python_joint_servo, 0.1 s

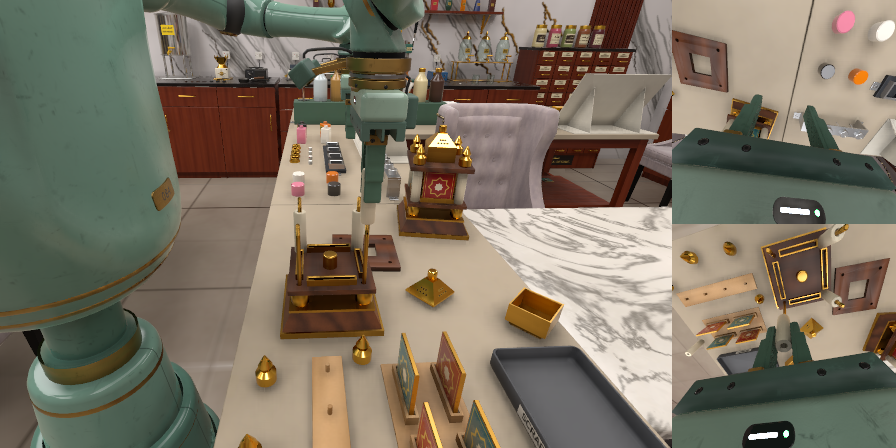R joints 102 10 -111 98 -107 82 -119, 401 -4 219, 0 0 -100, 0 100 0, 19. L joints 64 71 -69 101 112 -103 57, 419 418 201, 0 0 -100, 7 100 0, 59. Torso joints 456. Base. Camera 325 -437 386, 7 89 -44, 100 -7 2
right.servo_j([1.775, 0.180, -1.944, 1.708, -1.866, 1.432, -2.072])
right.gripper.move(0.019)
left.servo_j([1.121, 1.247, -1.205, 1.765, 1.961, -1.804, 0.991])
left.gripper.move(0.059)
torso.move(0.456)
base.move(0.000, 0.000, 0.000)

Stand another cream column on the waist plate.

right.servo_j([1.768, 0.178, -1.948, 1.703, -1.870, 1.427, -2.072])
right.gripper.move(0.013)
